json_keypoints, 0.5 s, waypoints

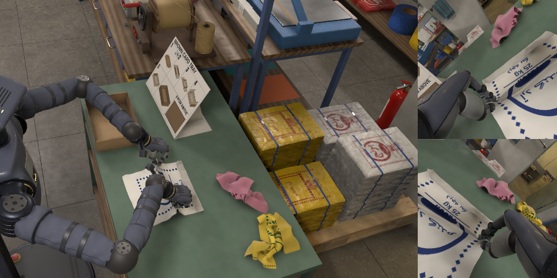R 608 -149 900, 0 0 -100, 99 11 0, 0, tips 14 36 124, 26 47 125, 8 50 125, -10 43 56, -22 42 51. L 598 78 900, 2 0 -100, -100 3 -2, 0, tips 15 -33 124, 25 -45 124, 8 -50 126, -10 -43 56, -22 -42 51. Base. Camera 226 -1037 2270, 33 62 -72, 93 -36 11
{"right": {"points": [608.1, -148.8, 1020.1, 598.1, -149.9, 900.2, 618.0, -147.6, 900.1], "thumb": [14.2, 36.2, 124.3], "index": [25.7, 47.0, 124.5], "middle": [8.4, 50.2, 125.4], "ring": [-9.8, 42.6, 55.7], "little": [-21.9, 41.8, 50.5]}, "left": {"points": [596.3, 78.5, 1019.7, 588.2, 78.4, 899.6, 608.2, 77.8, 899.9], "thumb": [14.9, -32.9, 124.5], "index": [25.2, -45.2, 124.0], "middle": [8.4, -49.5, 126.2], "ring": [-9.9, -42.8, 55.6], "little": [-21.8, -42.0, 51.0]}, "base": [0.0, 0.0, 0.000]}

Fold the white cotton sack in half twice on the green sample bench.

{"right": {"points": [588.7, -146.0, 1062.3, 575.1, -147.8, 942.7, 595.5, -145.4, 942.1], "thumb": [17.5, 60.6, 114.4], "index": [20.0, 36.7, 119.5], "middle": [5.5, 39.4, 119.5], "ring": [-9.9, 42.8, 55.5], "little": [-21.5, 41.8, 50.5]}, "left": {"points": [580.6, 81.1, 1061.6, 568.5, 81.6, 941.8, 588.5, 80.6, 941.5], "thumb": [17.6, -58.1, 115.2], "index": [19.9, -35.5, 119.5], "middle": [4.4, -36.3, 118.7], "ring": [-10.1, -42.8, 55.5], "little": [-21.4, -41.7, 51.4]}, "base": [0.0, -0.1, 0.000]}
